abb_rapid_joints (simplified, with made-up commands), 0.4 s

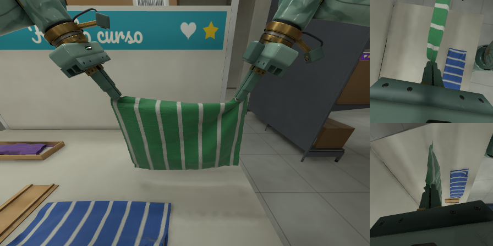R joints 152 33 -104 74 -84 109 -82, 580 -151 1141, 16 34 -93, -99 0 -17, 2. L joints 143 39 -90 73 -94 117 93, 584 190 1143, 15 -42 -89, -99 0 -17, 2. Torso joints 159. Base. Head 0 26. Camera 245 0 1220, 90 0 -44, 0 -100 0
T_ROB_R: MoveAbsJ [151.6,32.6,-103.6,74.3,-84.0,108.5,-82.0], v10, fine, tool0;
T_ROB_R: g_MoveTo 1.9;
T_ROB_L: MoveAbsJ [142.7,39.0,-89.6,73.3,-94.4,116.6,92.6], v10, fine, tool0;
T_ROB_L: g_MoveTo 1.8;
Set_torso [158.7];
Set_base [0.0,0.0,0.0];
Set_head [0.0,25.9];

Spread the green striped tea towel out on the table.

T_ROB_R: MoveAbsJ [151.6,32.6,-103.6,74.3,-84.0,108.5,-82.1], v10, fine, tool0;
T_ROB_R: g_MoveTo 0.0;
T_ROB_L: MoveAbsJ [142.7,39.0,-89.6,73.2,-94.4,116.7,92.5], v10, fine, tool0;
T_ROB_L: g_MoveTo 0.3;
Set_base [0.0,-0.2,0.0];
Set_head [0.0,26.0];
